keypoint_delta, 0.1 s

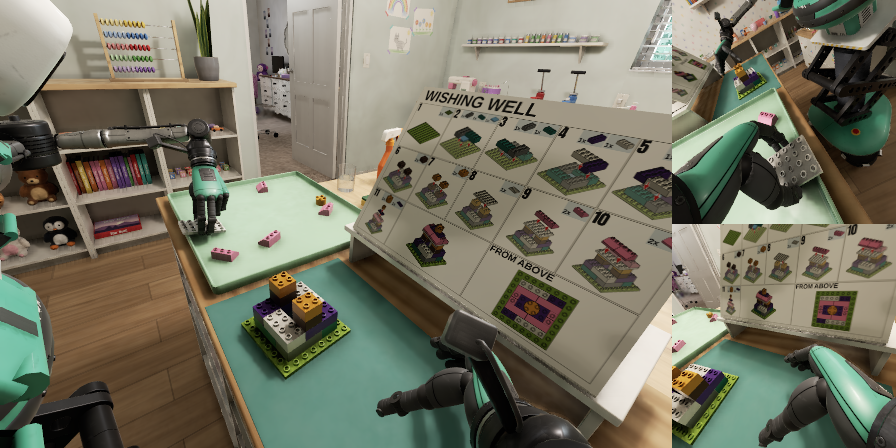R 109 329 233, -49 72 50, 72 0 70, 96, tips 15 -12 123, 21 106 124, 4 106 125, -13 107 122, -28 104 102. L -315 363 645, -17 98 -12, -58 0 82, 59, tips 15 -10 125, 24 -84 126, 7 -84 126, -10 -42 57, -22 -41 52. Camera 393, 2 48 88, 100 -4 0

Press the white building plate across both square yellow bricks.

R500500500 L502490501508500487491500511t501485499i500507500m500508499r500499499l500500499
